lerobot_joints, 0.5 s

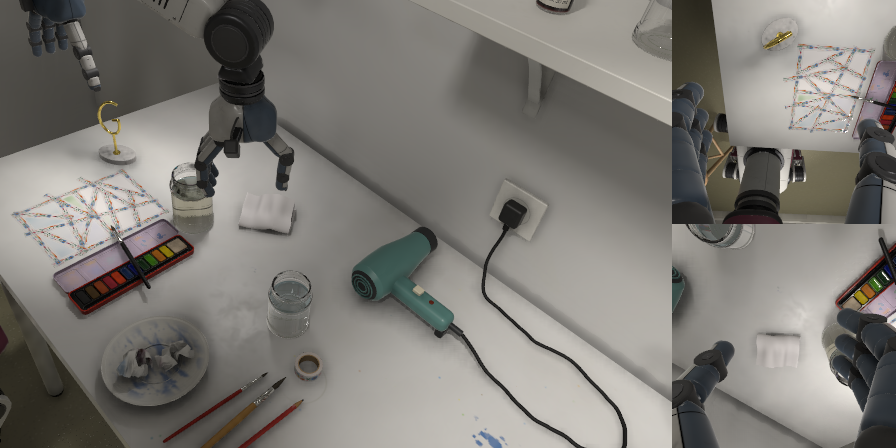R joints 163 -13 -50 98 -135 63 -14, 600 -435 933, 3 -4 -100, -72 70 -5, 88, tips 0 -54 145, 23 52 147, 0 52 146, -23 52 147. L joints 147 7 84 94 120 86 -6, 527 -57 975, 0 0 -100, 0 -100 0, 126, tips 0 76 145, 23 -74 147, 0 -74 147, -23 -74 147. Torso joints 69. Camera 174 -947 1481, 58 45 -68, 69 -71 13
{"right_j1.pos": 163.4, "right_j2.pos": -13.3, "right_j3.pos": -50.2, "right_j4.pos": 97.8, "right_j5.pos": -135.4, "right_j6.pos": 63.1, "right_j7.pos": -13.7, "right_grip.pos": 70, "right_thumb_x.pos": 0.0, "right_thumb_y.pos": -53.8, "right_thumb_z.pos": 145.2, "right_index_x.pos": 23.0, "right_index_y.pos": 52.1, "right_index_z.pos": 146.7, "right_middle_x.pos": 0.0, "right_middle_y.pos": 52.4, "right_middle_z.pos": 146.3, "right_ring_x.pos": -23.0, "right_ring_y.pos": 52.1, "right_ring_z.pos": 146.7, "left_j1.pos": 147.2, "left_j2.pos": 7.4, "left_j3.pos": 83.7, "left_j4.pos": 93.7, "left_j5.pos": 119.7, "left_j6.pos": 86.3, "left_j7.pos": -6.3, "left_grip.pos": 100, "left_thumb_x.pos": 0.0, "left_thumb_y.pos": 75.7, "left_thumb_z.pos": 144.9, "left_index_x.pos": 23.0, "left_index_y.pos": -74.1, "left_index_z.pos": 146.5, "left_middle_x.pos": 0.0, "left_middle_y.pos": -74.1, "left_middle_z.pos": 146.5, "left_ring_x.pos": -23.0, "left_ring_y.pos": -74.1, "left_ring_z.pos": 146.5, "t1.pos": 69.3}

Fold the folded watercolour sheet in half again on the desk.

{"done": true}
